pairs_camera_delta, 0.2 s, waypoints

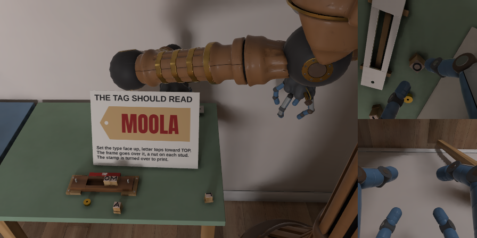R 472 -46 1360, -9 67 74, -70 -57 43, 90, tips 0 -55 179, 54 0 179, 0 55 179, -54 0 179. L -16 -36 1403, 3 75 66, 89 29 -36, 41, tips 0 30 179, 146 0 157, 0 -30 179, -146 0 158. Base. Camera 973, -3 -75 -66

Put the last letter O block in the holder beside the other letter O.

R: position x=+0 y=+0 z=+0 rotation rx=+0.1 ry=+0.1 rz=-0.1 grip=+1 index index_x=+0 index_y=+0 index_z=+0 middle middle_x=+0 middle_y=+0 middle_z=+0 ring ring_x=+0 ring_y=+0 ring_z=+0 | L: position x=-1 y=+10 z=+9 rotation rx=+0.0 ry=+0.0 rz=+0.1 grip=+1 thumb thumb_x=+0 thumb_y=+0 thumb_z=+0 index index_x=+0 index_y=+0 index_z=+1 middle middle_x=+0 middle_y=+0 middle_z=+0 ring ring_x=+1 ring_y=+0 ring_z=+0 | base forward=+0 left=+0 turn_left=+0.0
